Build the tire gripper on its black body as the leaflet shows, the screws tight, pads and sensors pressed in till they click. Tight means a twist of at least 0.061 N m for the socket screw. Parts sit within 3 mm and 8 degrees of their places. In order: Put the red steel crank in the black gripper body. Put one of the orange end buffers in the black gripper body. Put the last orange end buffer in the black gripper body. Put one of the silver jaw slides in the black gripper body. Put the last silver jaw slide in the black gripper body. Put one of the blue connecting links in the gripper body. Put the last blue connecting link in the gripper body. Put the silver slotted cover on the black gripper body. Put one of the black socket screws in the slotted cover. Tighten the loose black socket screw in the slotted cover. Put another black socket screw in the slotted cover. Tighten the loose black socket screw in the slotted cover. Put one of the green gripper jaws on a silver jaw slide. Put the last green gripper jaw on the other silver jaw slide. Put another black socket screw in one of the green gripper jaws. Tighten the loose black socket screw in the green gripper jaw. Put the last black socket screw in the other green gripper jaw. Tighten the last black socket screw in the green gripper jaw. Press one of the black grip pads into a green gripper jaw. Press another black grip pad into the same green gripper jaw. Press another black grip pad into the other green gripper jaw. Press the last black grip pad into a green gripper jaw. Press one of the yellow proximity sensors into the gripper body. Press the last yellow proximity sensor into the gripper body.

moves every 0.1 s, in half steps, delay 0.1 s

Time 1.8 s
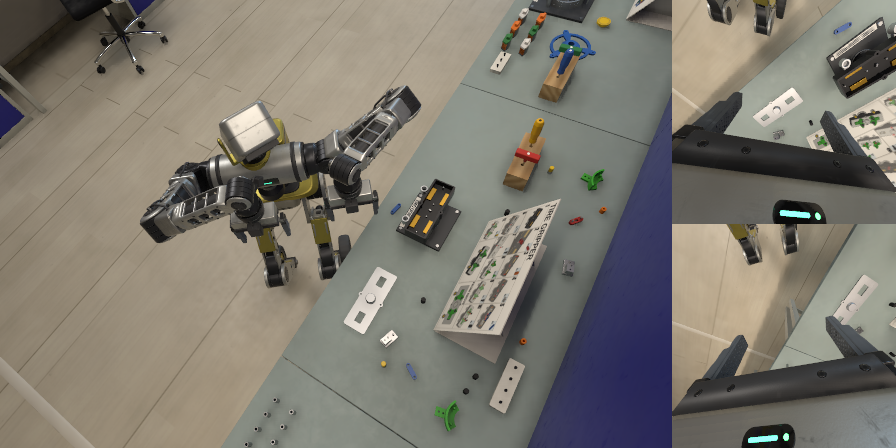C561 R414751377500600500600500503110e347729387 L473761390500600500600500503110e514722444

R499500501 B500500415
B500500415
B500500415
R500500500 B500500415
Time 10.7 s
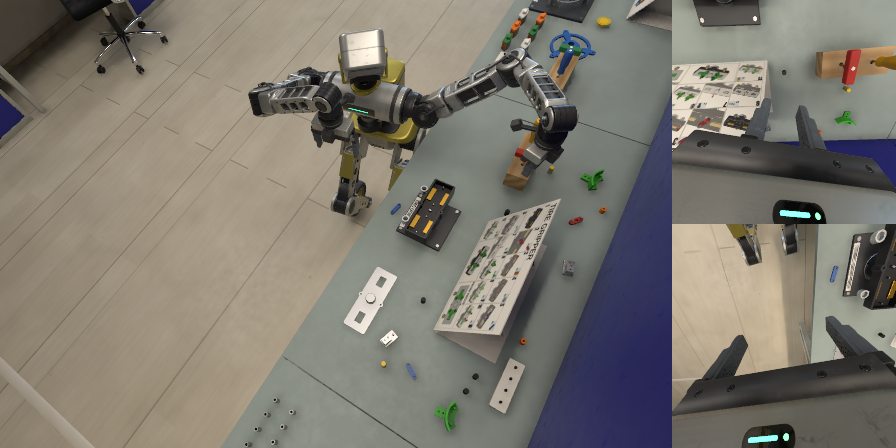C561 R468758450500600500590500457110e415736486 L607767420495600504568500573036e601734485

L579582485500452500500
L574586486500452500500
L573586485500452500500
L573586485500452500500
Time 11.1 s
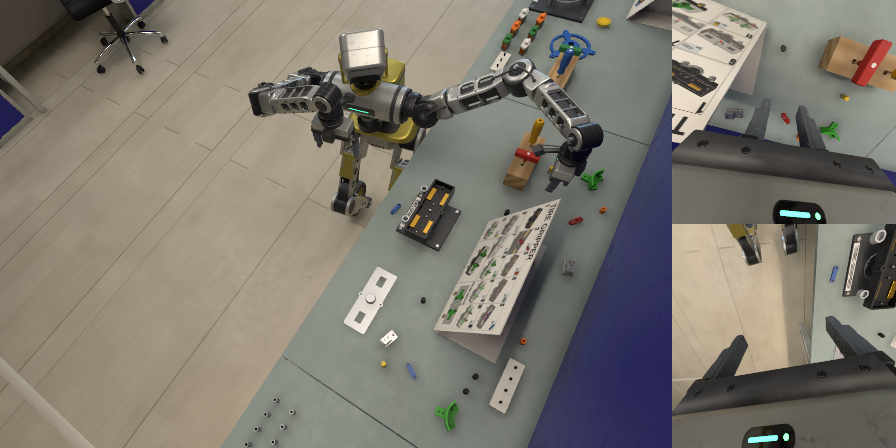C561 R468758450500600500590500457110e415736486 L623785417493600503539500592036e605742482

L571588486500452500500
L571588486500452500500
L571586486499452501500
L570584485499452501500
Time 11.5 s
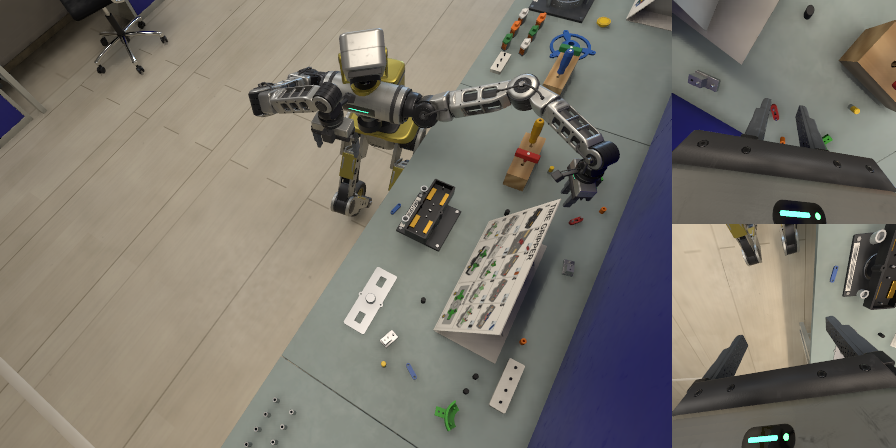C561 R468758450500600500590500457110e415736486 L638803414491600501504500600036e608753475

L563578486500456500500
L551570488500464500500
L534554493500476500500
L521536497500486500500
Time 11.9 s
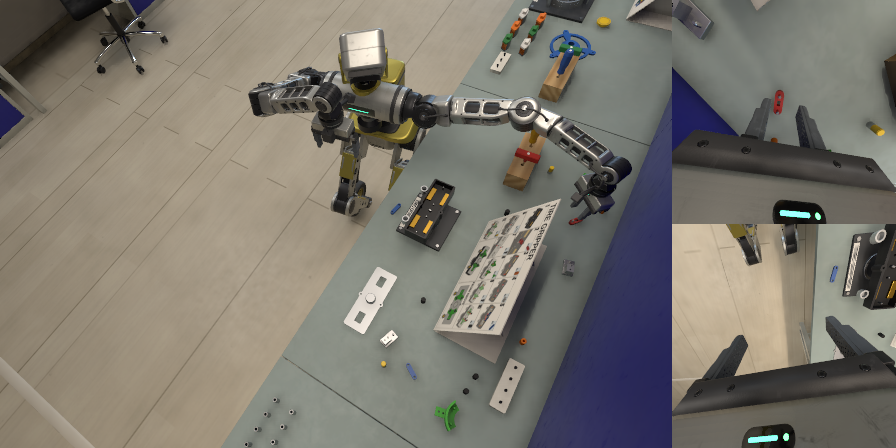C561 R468758450500600500590500457110e415736486 L650820411490599498475500597036e608765466

L509518498
L503506497499498499500
hold
hold
